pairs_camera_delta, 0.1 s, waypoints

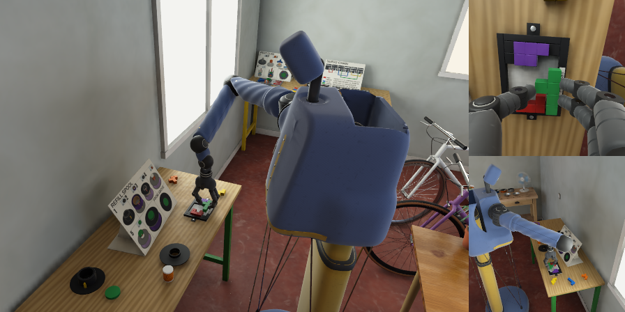R -154 254 1881, -5 86 51, 95 20 -25, 35, tips 0 -29 176, 15 29 178, -15 29 178. Base. Camera 1230, 5 -86 -50

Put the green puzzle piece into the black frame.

position x=-1 y=+5 z=+3 grip=-14 thumb thumb_x=+0 thumb_y=+13 thumb_z=-4 index index_x=+0 index_y=-11 index_z=-3 middle middle_x=+0 middle_y=-9 middle_z=-2 | base forward=+0 left=+0 turn_left=+0.0
